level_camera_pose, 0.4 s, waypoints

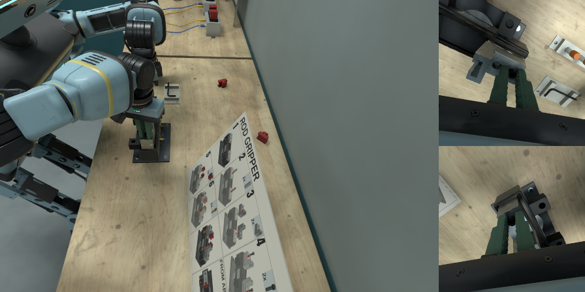R -167 554 512, -1 100 0, -98 -1 18, 12. L -183 553 684, 1 100 0, -35 1 94, 12. Base. Camera 694, 7 75 65, 100 -9 0
R458639378499600500402499518012 L454638421501600500465501594012 B500500500

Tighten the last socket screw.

R458639378499600500402499518027 L454638421501600500465501594027
